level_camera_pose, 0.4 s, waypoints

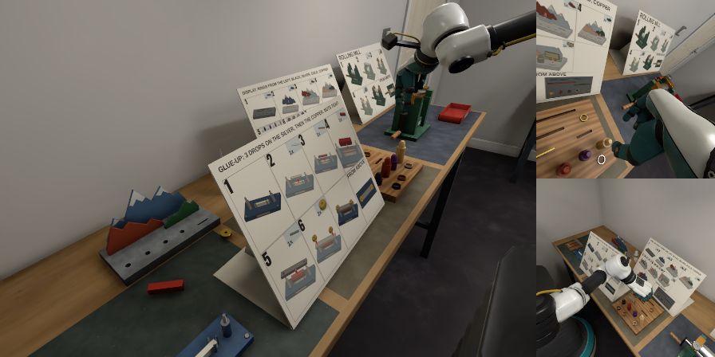R 352 255 788, -1 100 3, 8 -3 100, 23, tips 15 20 124, 15 73 125, 7 44 74, -10 40 66, -21 39 60. Base. Camera 1345, -2 52 85, 100 4 0
R588564447499600503508497600023t500500500i500500500m500500500r500500500l500500500 B500500500

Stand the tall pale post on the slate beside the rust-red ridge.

R596592451500600500504500600023
